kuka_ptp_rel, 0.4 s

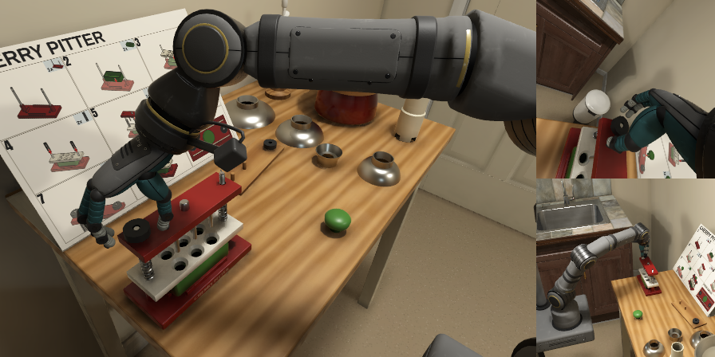R joints 43 30 71 84 -7 55 -38, 510 161 152, 0 -1 -100, 52 85 -1, 46, tips 13 10 104, 20 68 105, 5 68 105. Torso joints 389. Base. Camera 230 303 456, 45 -64 -62, -79 -61 5

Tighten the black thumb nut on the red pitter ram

PTP_REL {A1 -20.46, A2 18.32, A3 -1.02, A4 -31.41, A5 -6.83, A6 33.71, A7 -31.10}
GRIP(42.8)
SET_thumb({thumb_x 0.0, thumb_y 2.9, thumb_z 0.0})
SET_index({index_x 0.0, index_y -2.9, index_z 0.1})
SET_middle({middle_x 0.0, middle_y -3.0, middle_z 0.0})
